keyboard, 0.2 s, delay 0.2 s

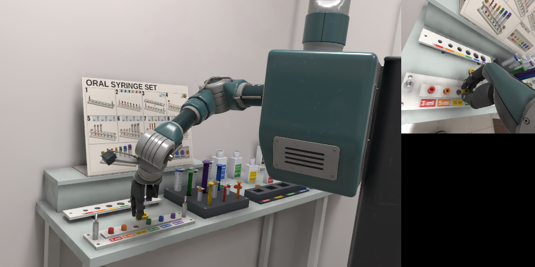R -132 354 850, 1 100 -1, -30 1 96, 4, tips 14 35 124, 24 54 125, 6 55 125, -10 43 56, -22 42 51. Base. Camera 411, 1 15 99, 100 -10 0

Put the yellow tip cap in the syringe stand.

> x4
